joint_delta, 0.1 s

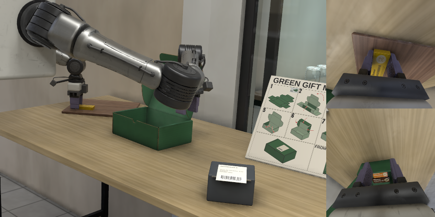R joints 58 49 -64 109 71 -98 -47, 488 -256 162, 0 0 -100, -98 -19 0, 46. L joints 51 74 -81 105 71 -65 -5, 402 446 28, 0 0 -100, 64 77 0, 36. Torso joints 350. Base. Camera -422 -1490 532, 54 81 -24, 84 -54 4

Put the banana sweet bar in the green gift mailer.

L500500500500500500500494
